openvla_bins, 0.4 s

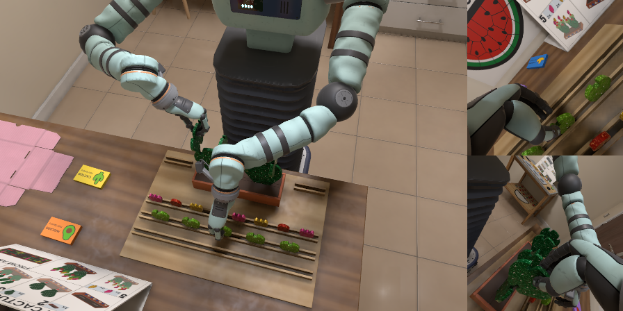R -93 -66 882, 6 56 83, 96 18 -19, 4, tips 13 30 104, 18 47 105, 3 47 105. L -34 178 907, 10 44 89, 26 -88 40, 21, tips 13 -23 104, 18 -56 106, 3 -56 105. Base. Camera 934, -6 -56 -83

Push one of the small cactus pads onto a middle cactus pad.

128 130 133 115 130 127 2 128 128 128 128 128 128 128 128 128 129 138 143 129 126 127 45 128 125 128 128 132 128 128 130 128 128 128 128
